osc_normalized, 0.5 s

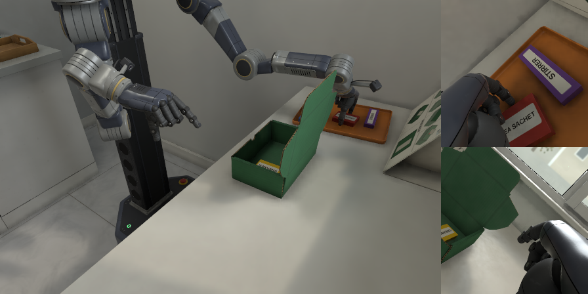R 396 -247 194, 40 15 -91, 85 31 42, 72, tips 15 -12 123, 15 106 123, 6 44 74, -10 40 66, -22 39 60. L 622 343 18, 0 0 -100, -4 -100 0, 45, tips 15 -6 124, 15 -88 125, 6 -43 74, -10 -40 66, -22 -39 59. Base. Camera 853 -662 565, -51 64 -57, 80 60 -4

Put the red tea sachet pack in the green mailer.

[0.000, 0.000, 0.000, 0.000, 0.000, 0.000, -0.49, 0.000, 0.000, 0.000, 0.000, 0.000, 0.000, 0.000, 0.000, 0.000, 0.000, 0.000, 0.000, 0.000, 0.000, 0.000, 0.000, 0.000, 0.000, 0.000, 0.000, 0.000, 0.54, 0.005, -0.041, 0.000, 0.004, 0.053, 0.000, 0.000, 0.000, -0.007, 0.000, -0.006, -0.006, 0.000, 0.000, 0.000, 0.000, 0.000, 0.000]
